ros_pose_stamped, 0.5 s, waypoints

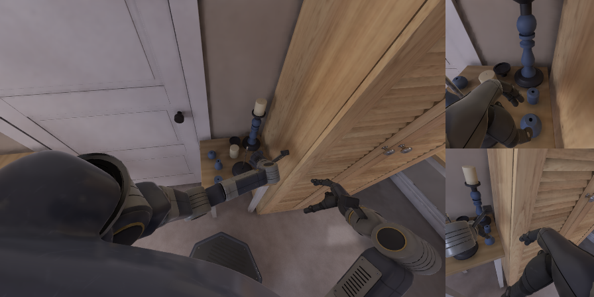R 382 -188 983, 9 49 -87, 98 -18 0, 96, tips 15 -12 123, 23 106 124, 6 106 125, -10 40 66, -22 39 60. L 576 -6 807, 41 -28 -87, -55 -84 0, 48, tips 15 -15 124, 24 -78 125, 7 -78 125, -10 -40 66, -21 -39 60. Base. Camera 101 28 1495, 55 23 -80, 39 -92 0
right_pose: {position: {x: 0.3822, y: -0.1885, z: 0.9834}, orientation: {x: -0.741, y: -0.620, z: -0.197, w: 0.166}}
right_gripper: {position: 0.0960}
right_thumb: {thumb_x: 0.0151, thumb_y: -0.0123, thumb_z: 0.1230}
right_index: {index_x: 0.0233, index_y: 0.1055, index_z: 0.1243}
right_middle: {middle_x: 0.0059, middle_y: 0.1061, middle_z: 0.1253}
right_ring: {ring_x: -0.0102, ring_y: 0.0402, ring_z: 0.0664}
right_little: {little_x: -0.0217, little_y: 0.0390, little_z: 0.0601}
left_pose: {position: {x: 0.5761, y: -0.0064, z: 0.8068}, orientation: {x: 0.926, y: -0.277, z: 0.246, w: 0.075}}
left_gripper: {position: 0.0481}
left_thumb: {thumb_x: 0.0151, thumb_y: -0.0153, thumb_z: 0.1242}
left_index: {index_x: 0.0237, index_y: -0.0783, index_z: 0.1252}
left_middle: {middle_x: 0.0066, middle_y: -0.0783, middle_z: 0.1252}
left_ring: {ring_x: -0.0100, ring_y: -0.0400, ring_z: 0.0660}
left_little: {little_x: -0.0210, little_y: -0.0393, little_z: 0.0599}
base: {forward: 0.0000, left: 0.0000, turn_left: 0.000}

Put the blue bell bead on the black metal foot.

right_pose: {position: {x: 0.3820, y: -0.1889, z: 0.9830}, orientation: {x: -0.741, y: -0.620, z: -0.197, w: 0.166}}
right_thumb: {thumb_x: 0.0149, thumb_y: -0.0119, thumb_z: 0.1231}
right_index: {index_x: 0.0231, index_y: 0.1056, index_z: 0.1243}
right_ring: {ring_x: -0.0102, ring_y: 0.0404, ring_z: 0.0667}
right_little: {little_x: -0.0214, little_y: 0.0391, little_z: 0.0600}
left_pose: {position: {x: 0.5906, y: -0.0156, z: 0.7576}, orientation: {x: 0.926, y: -0.274, z: 0.249, w: 0.071}}
left_gripper: {position: 0.0480}
left_thumb: {thumb_x: 0.0152, thumb_y: -0.0157, thumb_z: 0.1244}
left_index: {index_x: 0.0237, index_y: -0.0791, index_z: 0.1254}
left_middle: {middle_x: 0.0068, middle_y: -0.0782, middle_z: 0.1254}
left_ring: {ring_x: -0.0101, ring_y: -0.0400, ring_z: 0.0656}
left_little: {little_x: -0.0214, little_y: -0.0393, little_z: 0.0603}
base: {forward: 0.0000, left: -0.0002, turn_left: 0.000}
